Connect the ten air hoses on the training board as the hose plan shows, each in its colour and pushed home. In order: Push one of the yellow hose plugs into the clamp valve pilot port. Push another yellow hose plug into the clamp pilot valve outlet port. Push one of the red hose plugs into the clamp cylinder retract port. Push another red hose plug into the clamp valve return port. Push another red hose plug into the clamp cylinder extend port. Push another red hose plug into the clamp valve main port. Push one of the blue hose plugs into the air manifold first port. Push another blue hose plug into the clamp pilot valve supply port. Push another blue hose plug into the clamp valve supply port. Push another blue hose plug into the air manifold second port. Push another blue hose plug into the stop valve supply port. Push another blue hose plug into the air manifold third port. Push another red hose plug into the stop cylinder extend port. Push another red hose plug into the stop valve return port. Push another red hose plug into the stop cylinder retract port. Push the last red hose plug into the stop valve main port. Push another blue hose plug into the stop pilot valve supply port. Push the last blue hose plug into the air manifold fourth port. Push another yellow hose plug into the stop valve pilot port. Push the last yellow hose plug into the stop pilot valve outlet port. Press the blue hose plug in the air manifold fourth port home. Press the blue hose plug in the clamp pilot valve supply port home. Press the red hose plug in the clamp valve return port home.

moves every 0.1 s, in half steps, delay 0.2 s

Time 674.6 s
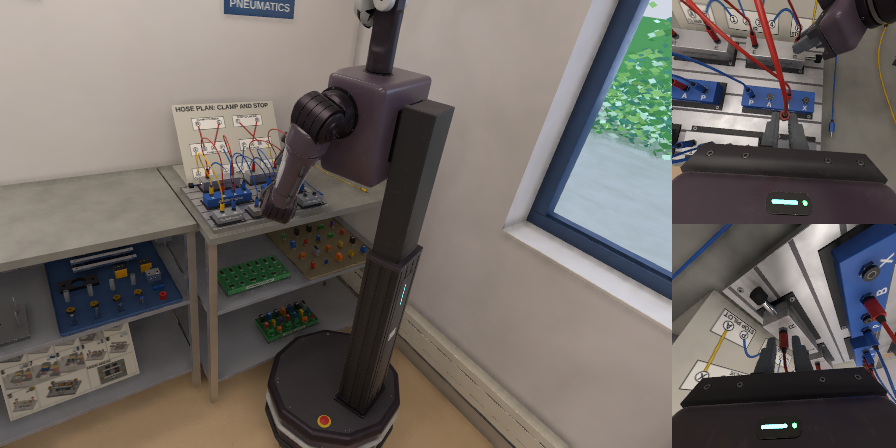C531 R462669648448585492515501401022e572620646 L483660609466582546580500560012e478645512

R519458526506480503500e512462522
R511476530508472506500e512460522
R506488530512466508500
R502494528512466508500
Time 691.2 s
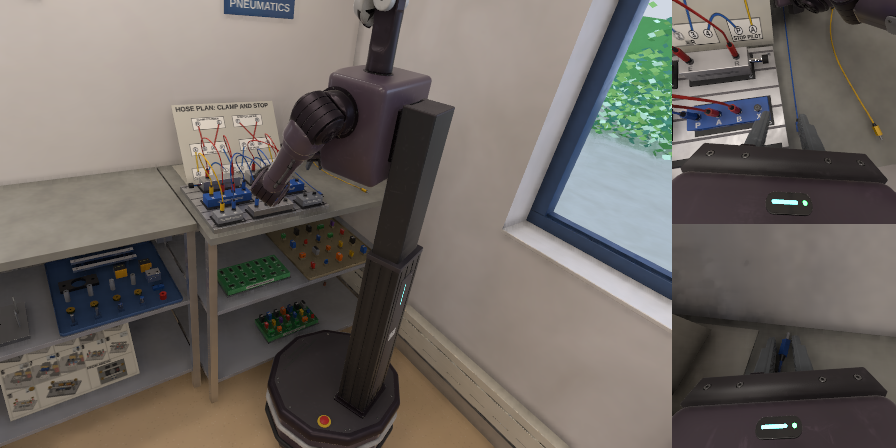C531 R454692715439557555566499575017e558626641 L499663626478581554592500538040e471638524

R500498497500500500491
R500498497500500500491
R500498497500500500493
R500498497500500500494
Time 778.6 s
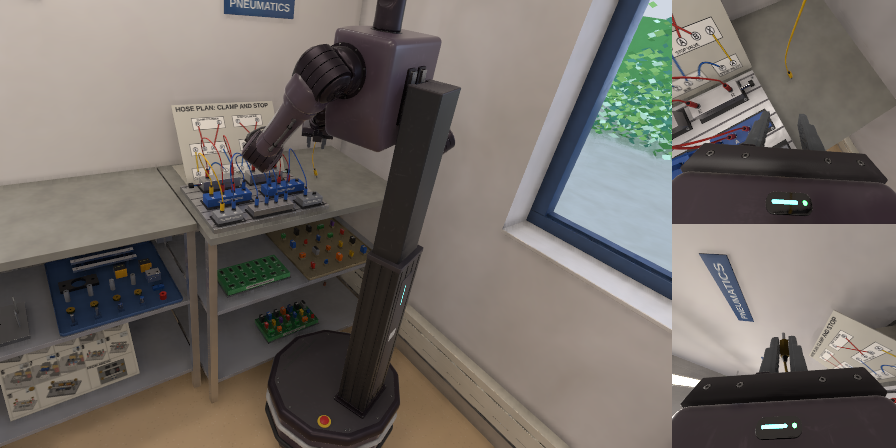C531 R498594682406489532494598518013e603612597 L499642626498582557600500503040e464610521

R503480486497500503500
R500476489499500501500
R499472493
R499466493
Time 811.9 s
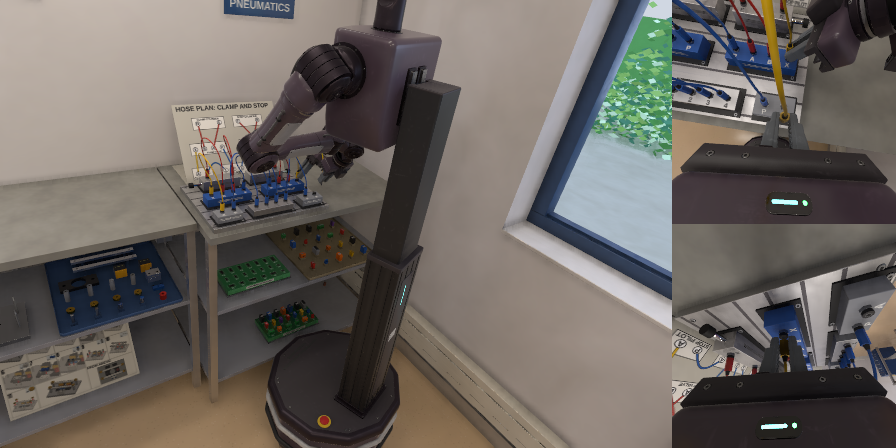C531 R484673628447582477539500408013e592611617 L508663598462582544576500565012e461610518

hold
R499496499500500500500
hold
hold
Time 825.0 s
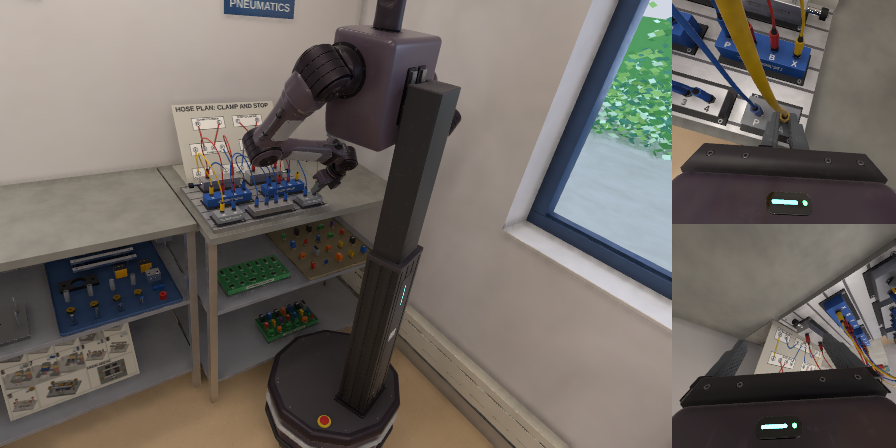C531 R509646663442582502495499400110e609599618 L503677605457581540568500573012e463608524

L500508497
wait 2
L499510496
L500512497
hold
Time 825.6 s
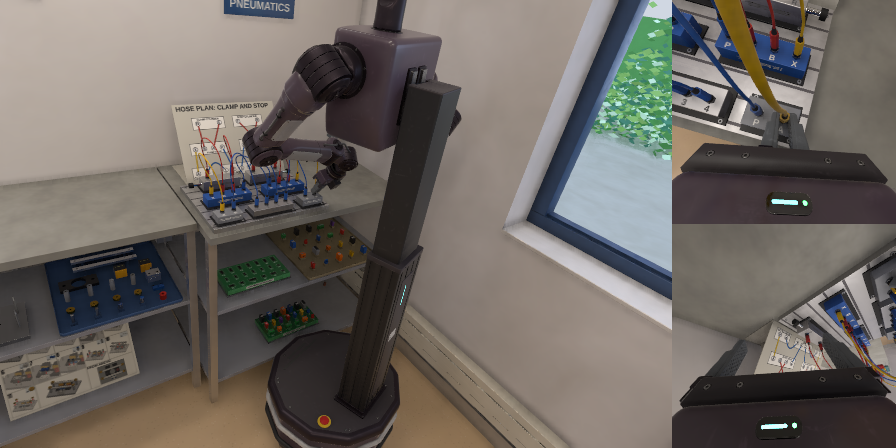C531 R509646663442582502495499400110e609599618 L503677605457581540568500573012e463608525

hold
L500512497
L500514497
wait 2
L500516497
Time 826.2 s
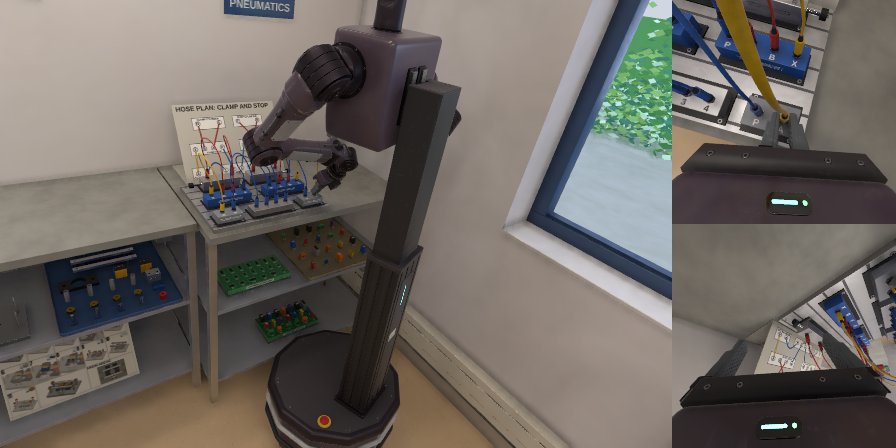C531 R509646663442582502495499400110e609599618 L503677605457581540568500574012e463608525

L500518497
hold
hold
L500510497
L500504497497502497514
L500502497497502497511
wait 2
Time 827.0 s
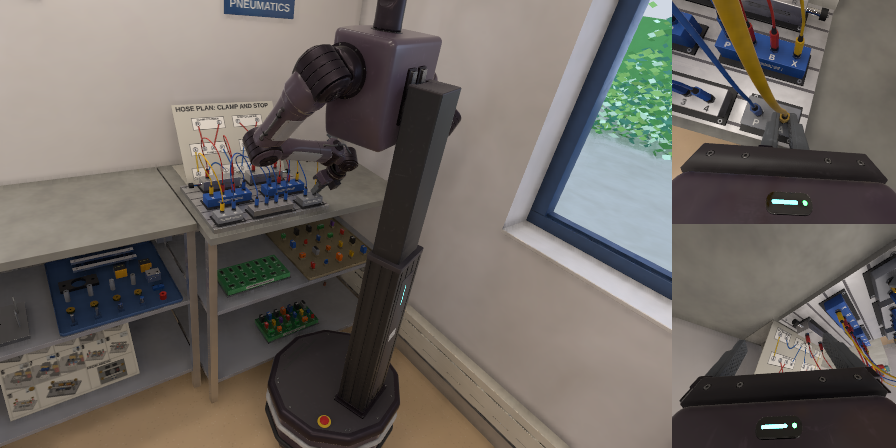C531 R509646664442582502495499400110e609599618 L503677605457581540568500573012e463608525

L499500493
L505488490
L509474486
L515464484499500499500
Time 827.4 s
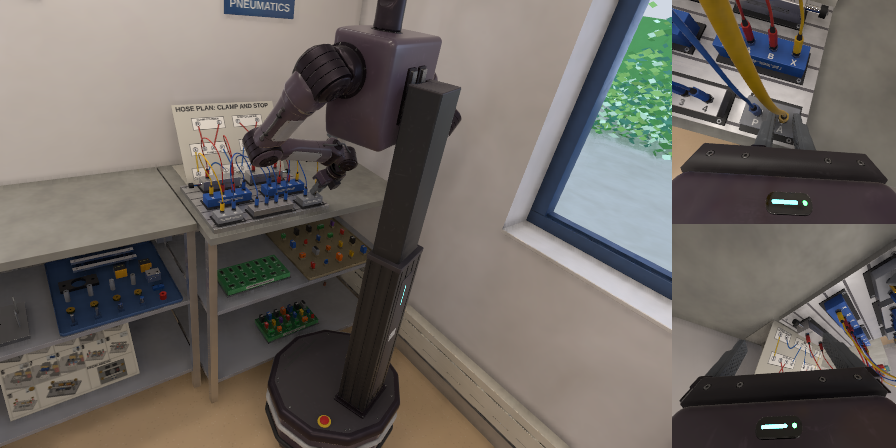C531 R509646664442582502495499400110e609599618 L503678605458582539568500573023e463608524

L519462480
L516468479499500499500
L511478482
L501488480
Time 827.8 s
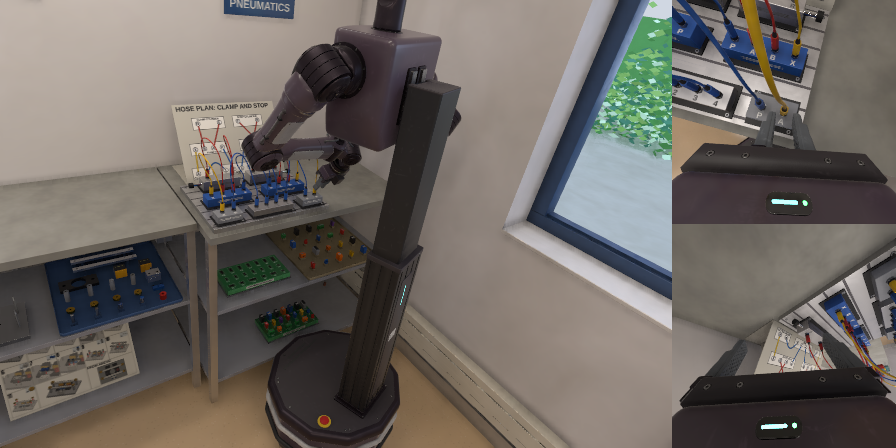C531 R509646664442582502495499400110e609599618 L506671602459582539568500573023e464610521

L488496475
L475500466
L466500460500498500500
L462500459
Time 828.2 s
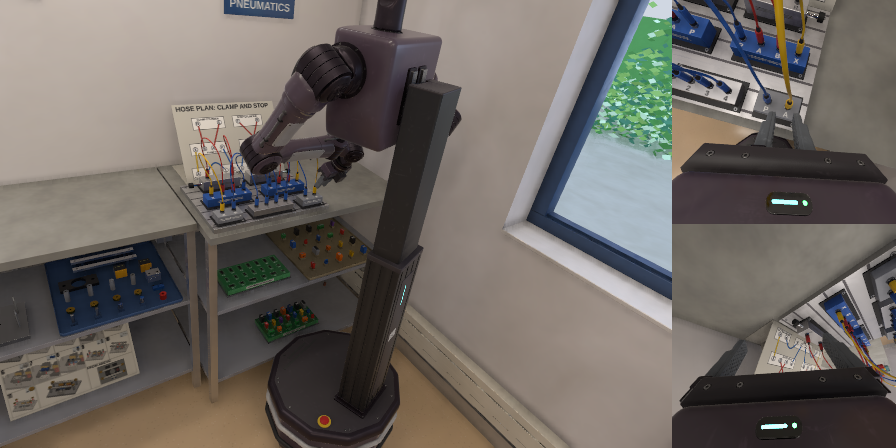C531 R509646664442582502495499400110e609599618 L506668597459583538568500573023e462611517

L462500462500498500500
L460502466
L459504473500498500500
L456504475
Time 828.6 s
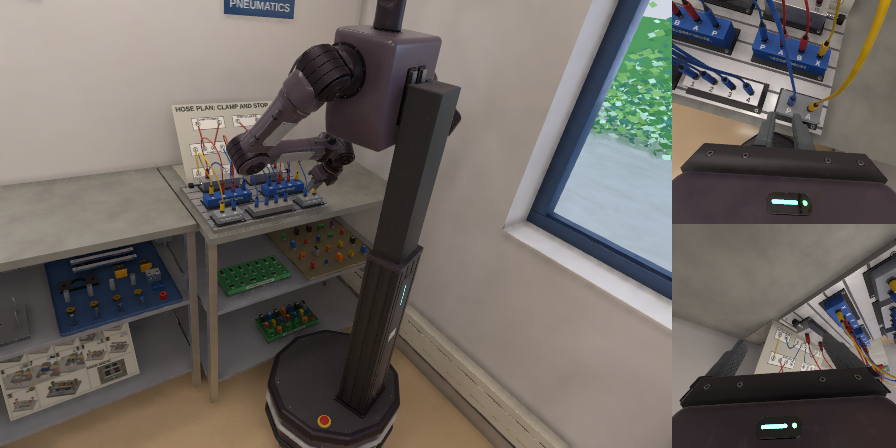C531 R509646663442582502495499400110e609599618 L498668589459583538568500574023e455609509

L457500477500498500500
L463502480
L467504487501498501500
L473512495
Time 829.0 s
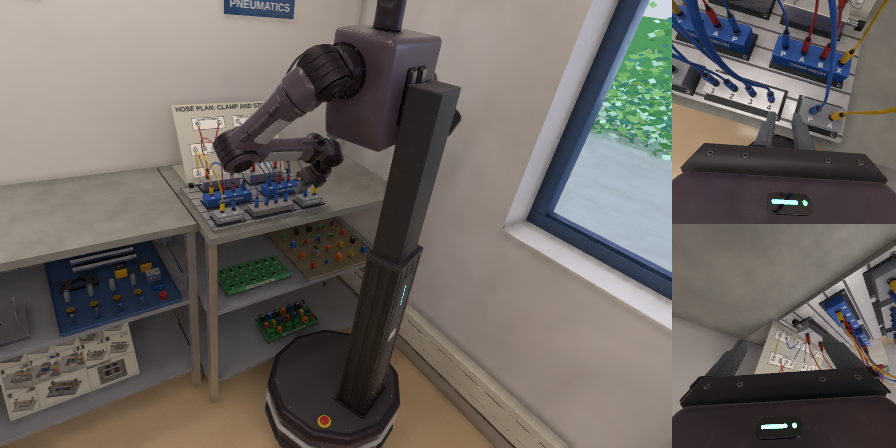C531 R509646664442582502495499400110e609599618 L489668584459583537567500574023e449605502

L480518502
L484522506
L487518507
L493510501
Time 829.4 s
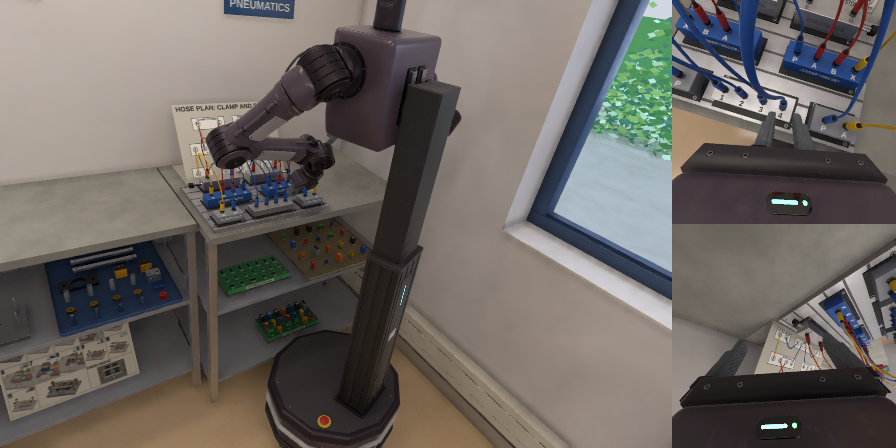C531 R509646664442582502495499400110e609599618 L482671583458583538566500575023e445602501

hold
hold
L499502499500500500503
L497508503
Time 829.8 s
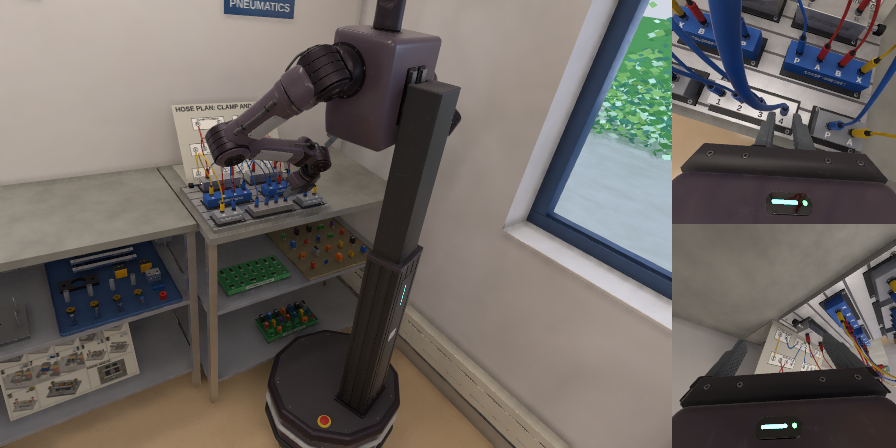C531 R509646664442582502495499400110e609599618 L481674584458583537566500575023e445601502

L494512505e498494518
L493514504501500501500
L493512504501498501503
L496510501503498500495
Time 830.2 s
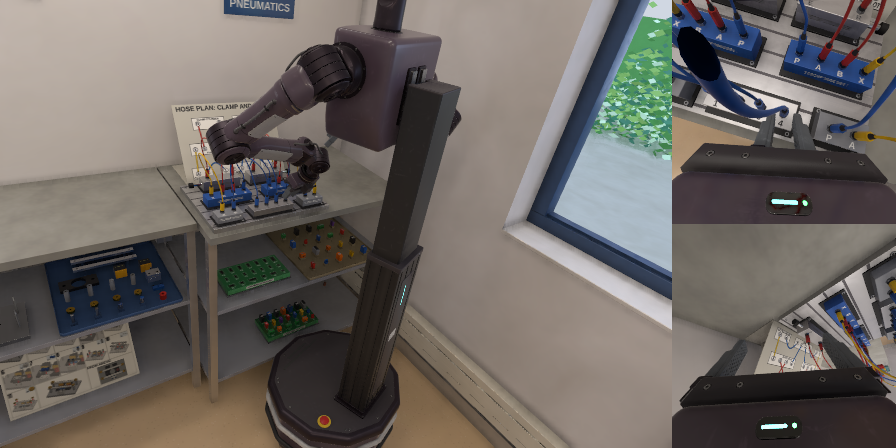C531 R509646664442582502495499400110e609599618 L479676586458582538566500575026e444601504

L499506499
L500502497500500500500
L500498497500500500505
L500498497500500500490
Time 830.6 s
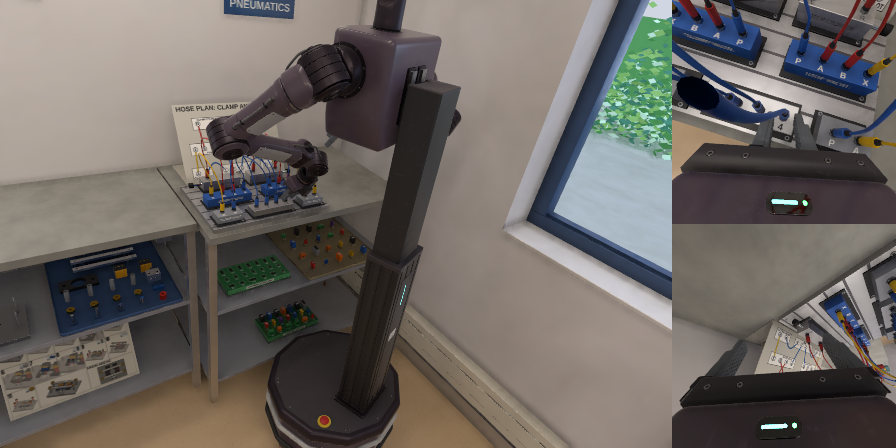C531 R509646664442582502495499400110e609599618 L479678586457582538566499576027e443599507

L500500497500500500478
L500500497
hold
hold
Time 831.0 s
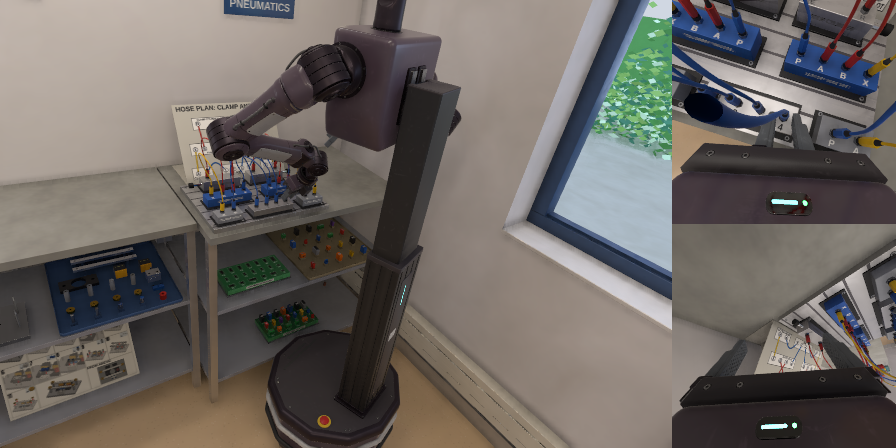C531 R509646664442582502495499400110e609599618 L479678586457582538566499576020e444599507

hold
hold
hold
L500496497
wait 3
L499494499
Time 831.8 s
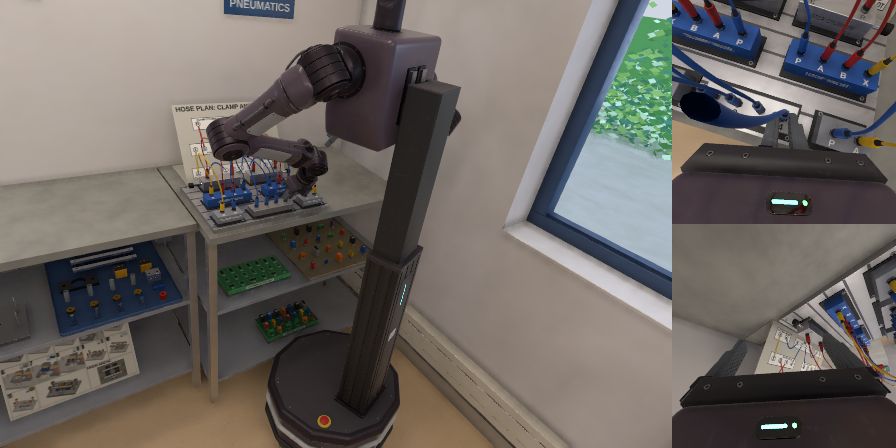C531 R509646664442582502495499400110e609599618 L479678586457582538566499575012e444599506

hold
hold
L500494500
hold
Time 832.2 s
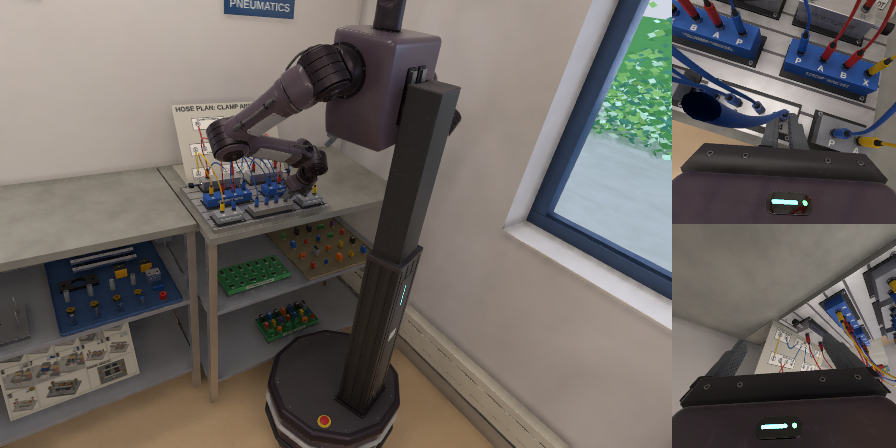C531 R509646664442582502495499400110e609599618 L479678586458583538566499575012e444600506

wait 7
L501496499
L501498499501500501515
L501498499501500501510
hold
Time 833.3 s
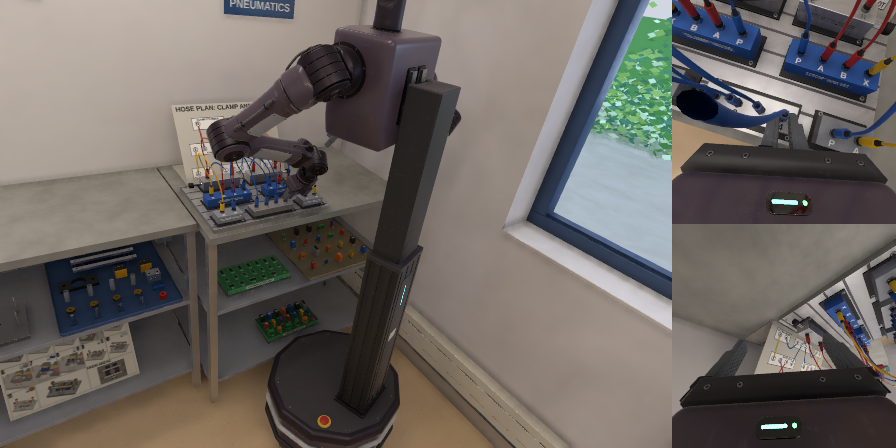C531 R509646664442582502495499400110e609599618 L479678586457582537565499576012e444600506

hold
hold
hold
L502498496
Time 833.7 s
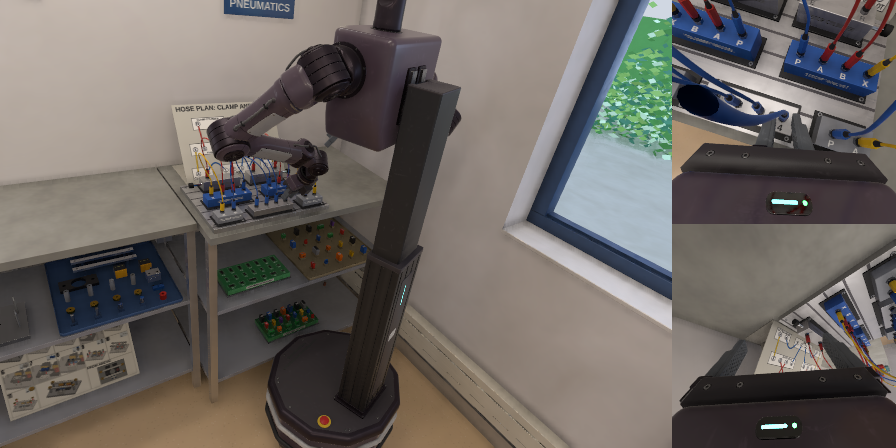C531 R509646664442582502495499400110e609599618 L479678587457582538565499576022e444600507

L505490493
L509480489
L515470486
L519462485
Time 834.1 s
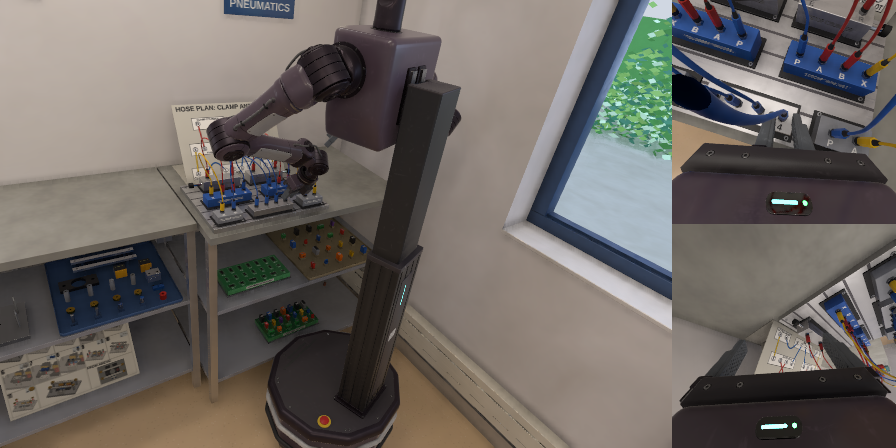C531 R509646664442582502495499400110e609599618 L479677586457582538565499576022e444600506

L519462482
L518464478
L517466474500502500500
L515468470500504500540
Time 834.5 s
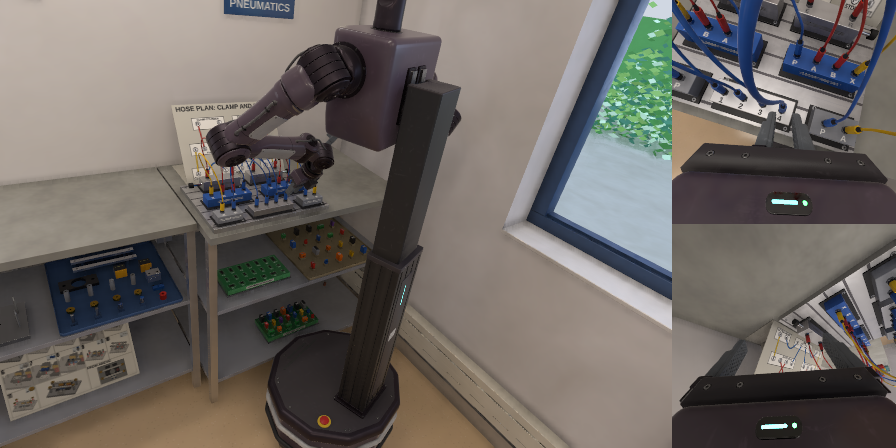C531 R509646664442582502495499400110e609599618 L483670583457582538565499576022e445602502

L515468470501506501540
L516470467501508501540
L513468464500508500540
L512468462500506500540
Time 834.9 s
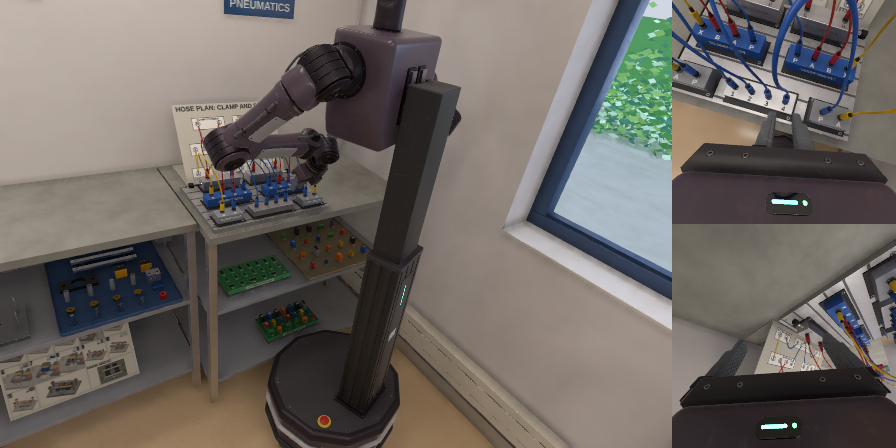C531 R509646664442582502495499400110e609599618 L486662578458582539568499574022e444602497

L511470465501506501540
L510474469500508503540
L507480475499506501539
L505484482500504500500
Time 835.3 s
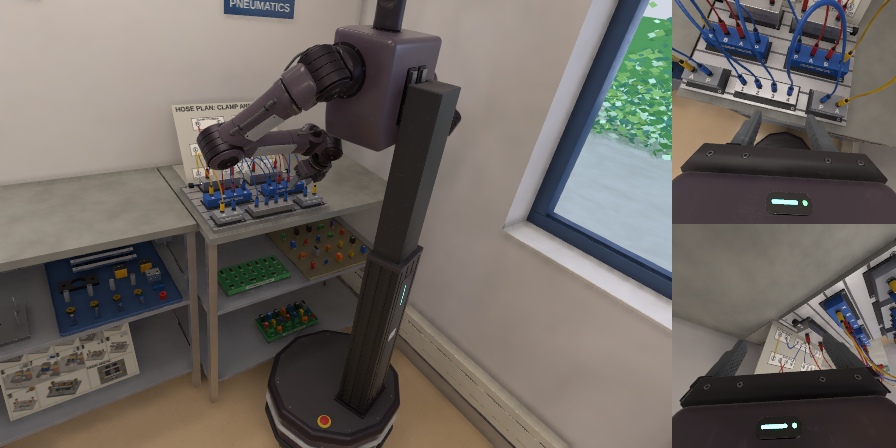C531 R509646663442582502495499400110e609599618 L489655570460582542572499570070e442599492

L503490489
hold
hold
hold
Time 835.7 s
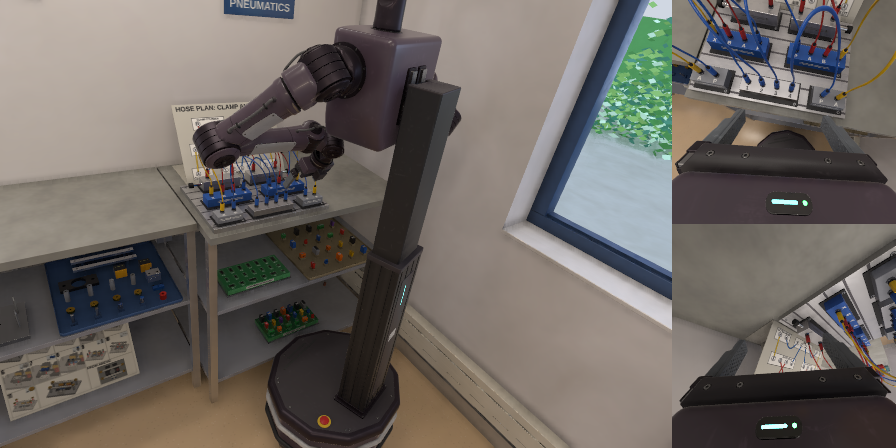C531 R509646664442582502495499400110e609599618 L490652566461581543574500567109e441597490

hold
R502502496 L500504497e499502499
R502516496e499518501 L500516497e499516499
R500532497e497534503 L500532497e500534500
R500544497e499542501 L500544497e500540503
R500550497e499544499 L500552497e495536510
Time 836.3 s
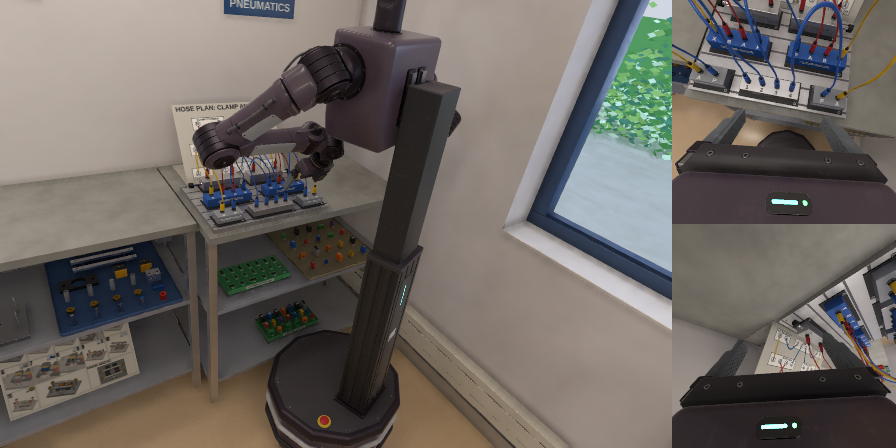C531 R509648663442582502495499400110e609600617 L490654566461582543574500567109e441599490

R500546497e497542500 L502548496e497536506
R501538499e499540501 L502540496e500540500
R501534499e500538503 L500536497e502542496
R502528496e500538506 L500530497e505544490
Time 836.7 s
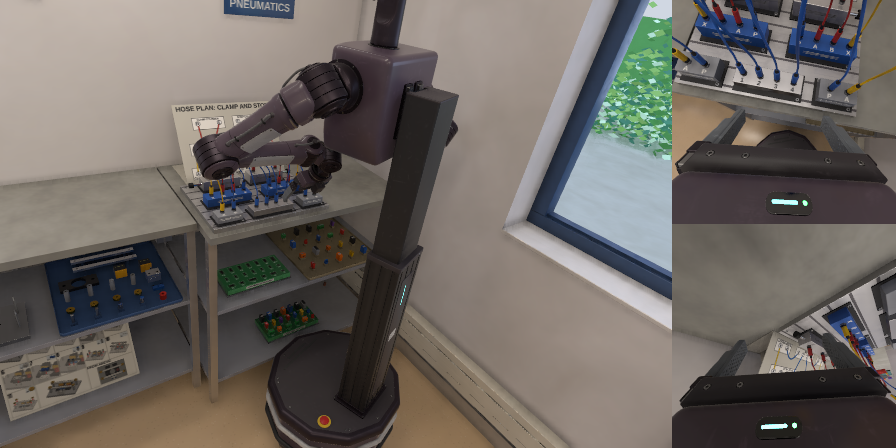C531 R509659663442582502495499400110e609610617 L490665566461581543574500567109e440607491

R500514497e498528507 L500516497e506536486
hold
R500498497
hold
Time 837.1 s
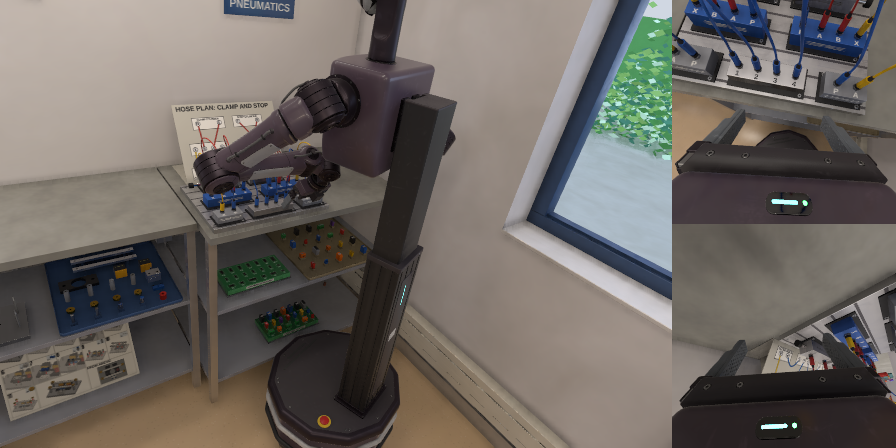C531 R509665664442582502495499400110e609617618 L490671566461582543574500567109e441616490

hold
L486498491501498501460
L468496483501494501460
L453494478501490501460
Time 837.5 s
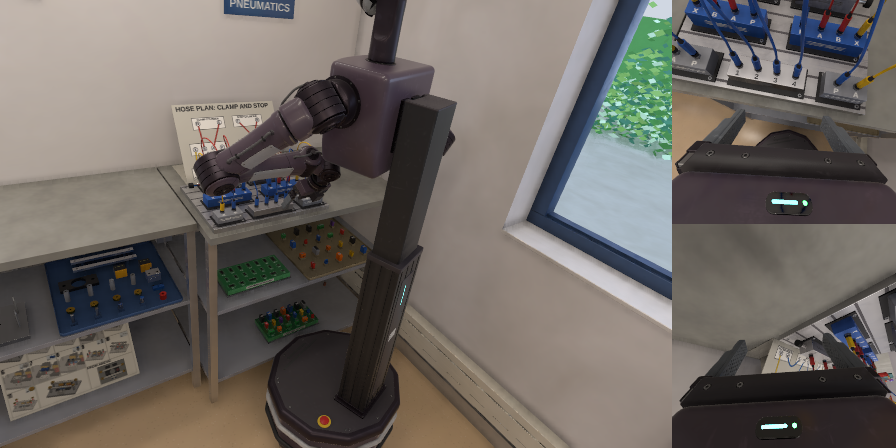C531 R509665664442582502495499400110e609618618 L490671566461581543574500567109e441616490

L443494473501488501460
L436494469501488501460
L433494469503488500460
L436494472501488501460
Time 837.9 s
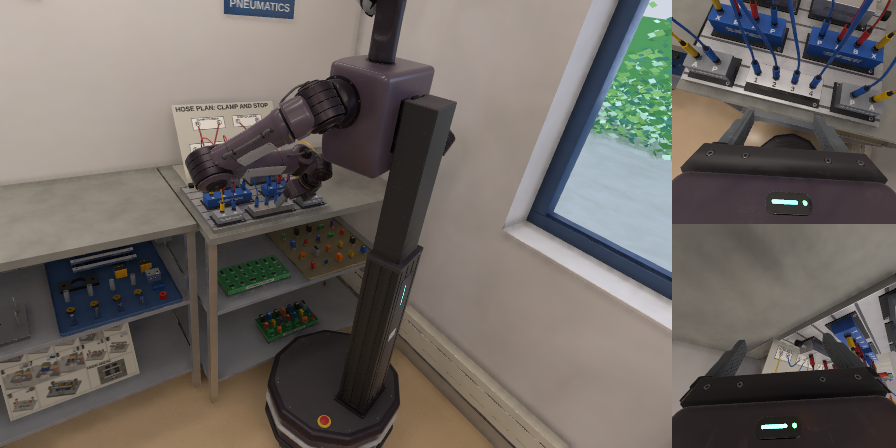C531 R509665663442582502495499400110e609618618 L480670562457581541570500572077e437610483

L439496475501488501467
L440498479503488503500
L440498485504488504500
L438500492503488506500
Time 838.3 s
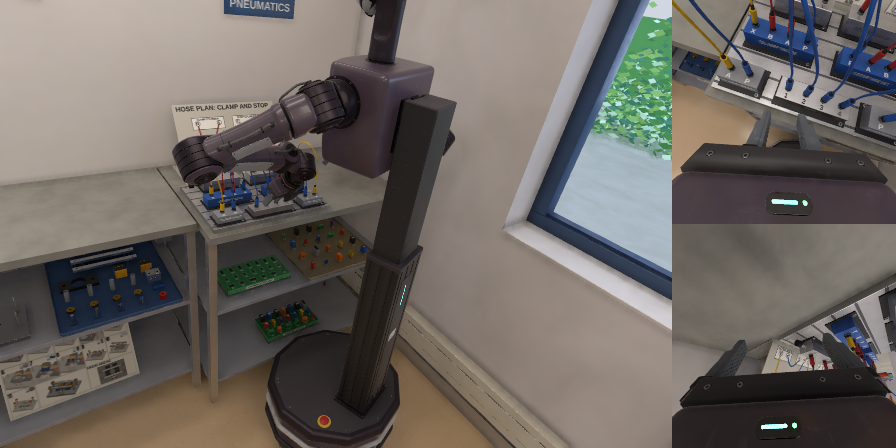C531 R509665663442582502495499400110e609618618 L466669557453580538563499578030e434600473

L438500494501488504500
L446502495503490503500
L455502495503492503500
L466500501
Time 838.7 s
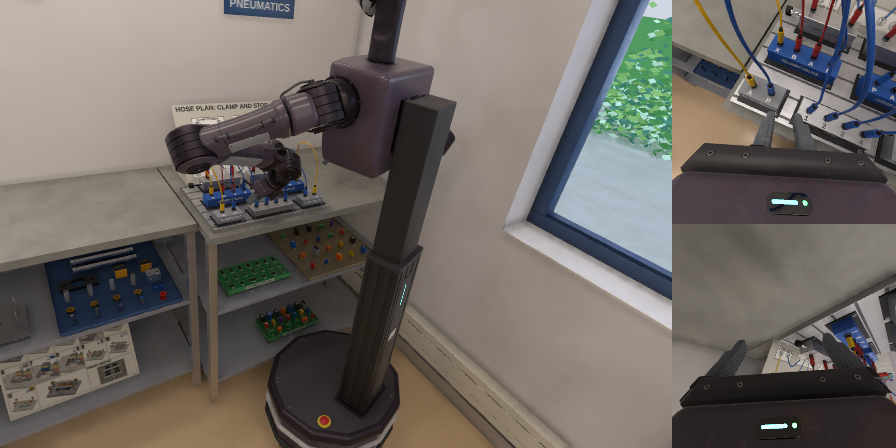C531 R509665664442582502495499400110e609618618 L452668555447577535555500583026e432594469

L477502499500498500500
L482502501
L487504501e494494508
L493502501
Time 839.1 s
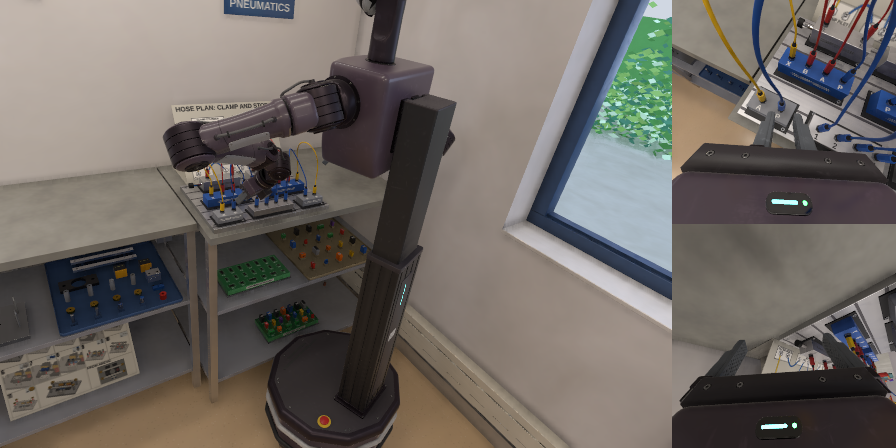C531 R509665663442582502495499400110e609618618 L444669556445576534552500585026e432591467

hold
hold
L502500496
hold
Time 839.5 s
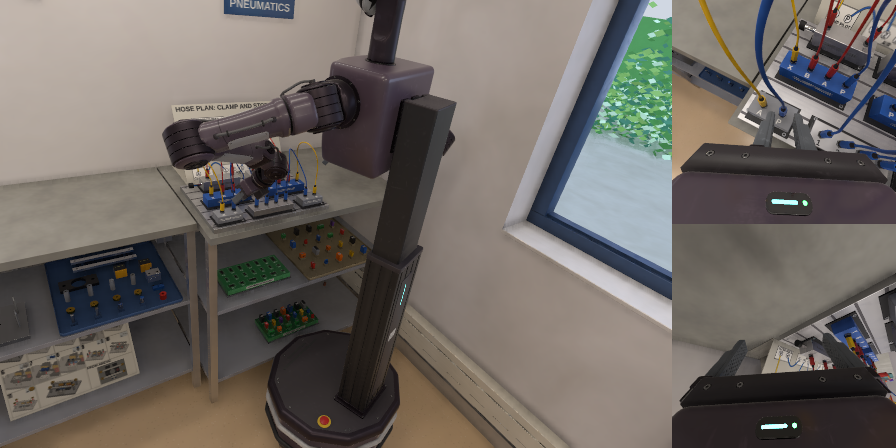C531 R509665664442582502495499400110e609618618 L442669556445576534552499585026e431590468

hold
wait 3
L501502499
hold
hold
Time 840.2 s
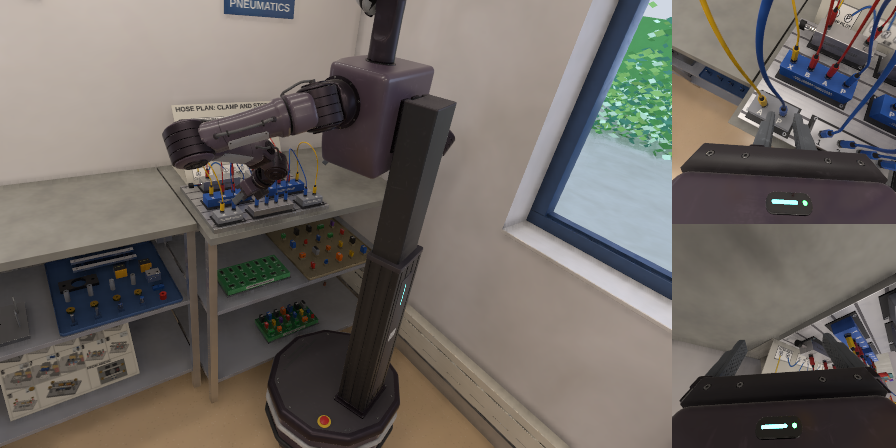C531 R509665663442582502495499400110e609618618 L442670556445576534552499585026e431590468

hold
L496502498500500500496
L493508501
L491514502
L489514502
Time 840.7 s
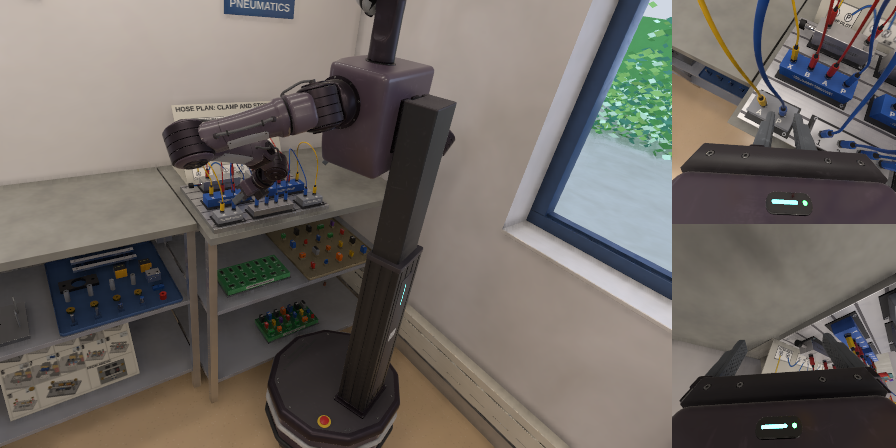C531 R509665663442582502495499400110e609618618 L441670556445577534552500585026e431590469

L489514502
L489514502
L491514502
L496508501
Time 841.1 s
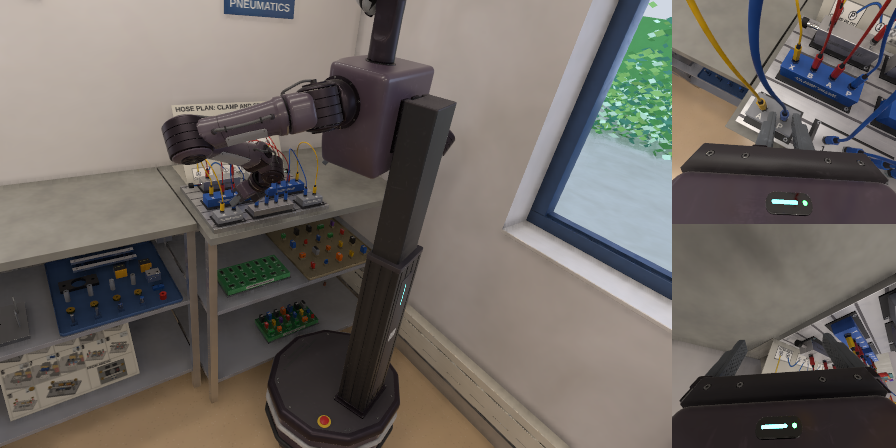C531 R509665664442582502495499400110e609618618 L439673558445576534552500585022e430589471

L499504499
hold
hold
L501500499500500500478
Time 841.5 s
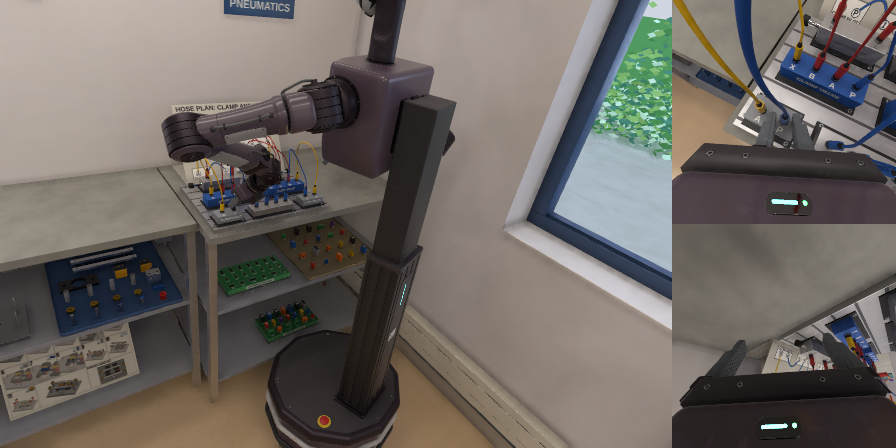C531 R509665664442582502495499400110e609618618 L437676558445577534552500585022e429588473

hold
hold
hold
hold
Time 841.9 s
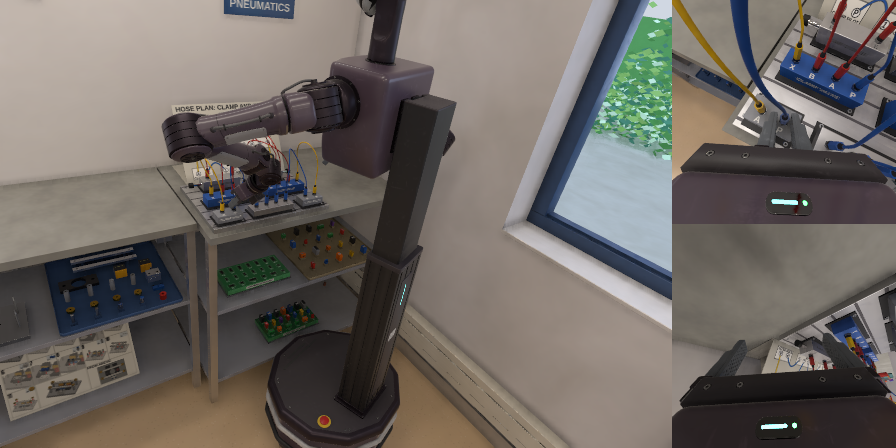C531 R509665663442582502495499400110e609618618 L438676558445577534552500585013e429588473

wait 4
L500504497
L499506496
L499510496
L499512496
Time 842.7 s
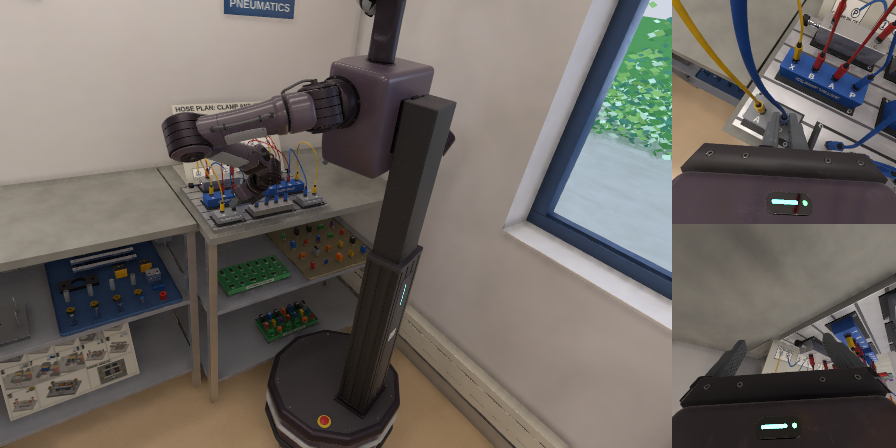C531 R509665663442582502495499400110e609618618 L438676558445576534552500585012e429588473

L499514496
L499514496
L499516496
L499518496
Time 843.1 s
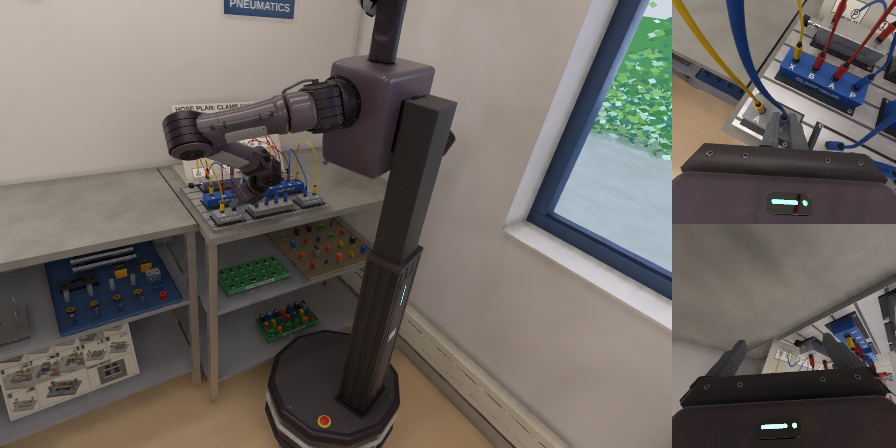C531 R509665663442582502495499400110e609618618 L438676558445576534552499586011e428588474

hold
L499520496
L499522496
L499524496
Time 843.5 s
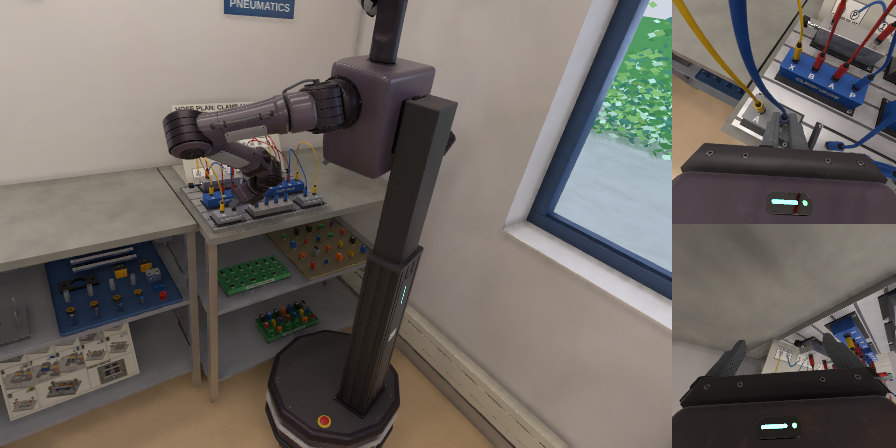C531 R509665663442582502495499400110e609618618 L438676559444575534552499586011e428587475

L499526496
L500500497499500499500
hold
L500500497
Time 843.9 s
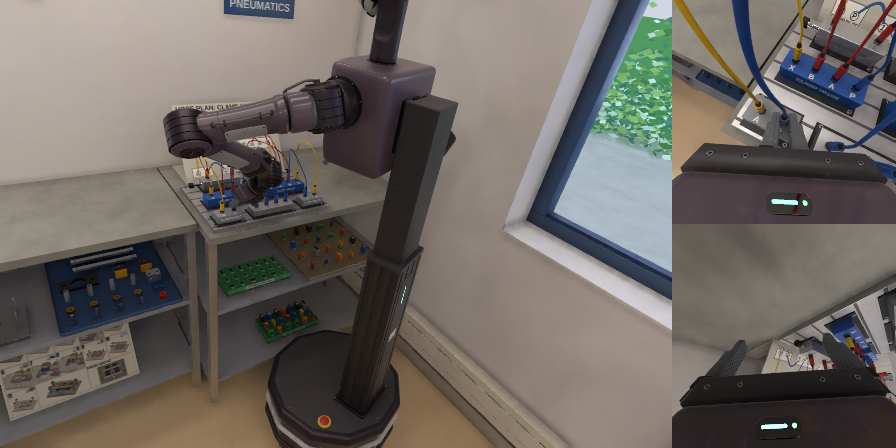C531 R509665663442582502495499400110e609618618 L438676559444575534552500586011e428587475

hold
hold
hold
L499500496499500499514
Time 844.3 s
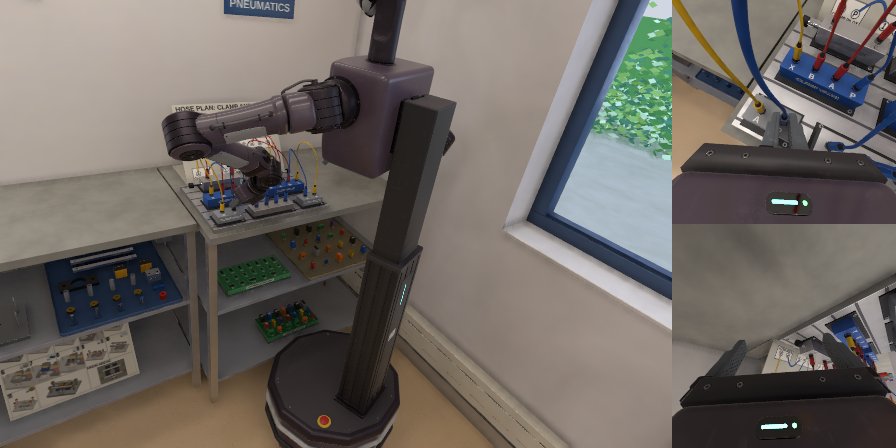C531 R509665663442582502495499400110e609618618 L437676559444576534552500586011e429588474

L499500496499500499510
hold
hold
L502500496
